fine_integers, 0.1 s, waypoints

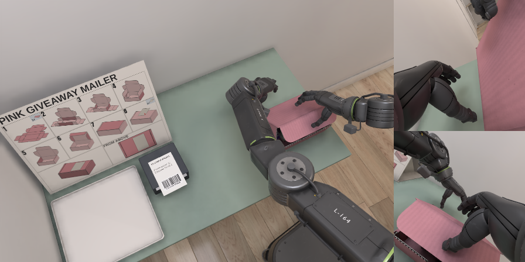R 496 -10 935, 21 34 -92, 98 -4 21, 65, tips 13 0 105, 18 78 106, 4 78 105, -10 78 102, -24 79 90. L 631 12 855, -7 -19 -98, -25 95 -17, 71, tips 12 3 104, 18 -81 105, 3 -81 105, -10 -82 102, -23 -81 89. Base. Camera 333 494 1738, 34 -23 -91, -57 -82 0
49552,-1013,93506,-21116,-21123,-6037,6511,1305,24,10459,1783,7799,10572,350,7792,10524,-1035,7819,10189,-2360,7895,9029,63061,1154,85505,3691,-30143,2844,7136,1206,278,10437,1764,-8125,10537,343,-8111,10546,-1045,-8198,10187,-2298,-8080,8944,0,0,0

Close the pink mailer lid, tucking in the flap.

49487,-1049,93465,-21103,-21134,-6059,6419,1274,15,10470,1784,7813,10571,353,7806,10525,-1033,7834,10189,-2332,7884,9059,62379,-1179,84094,1347,-30972,797,7135,1210,272,10439,1760,-8138,10534,349,-8189,10541,-1050,-8186,10167,-2333,-8258,8917,-1,11,3
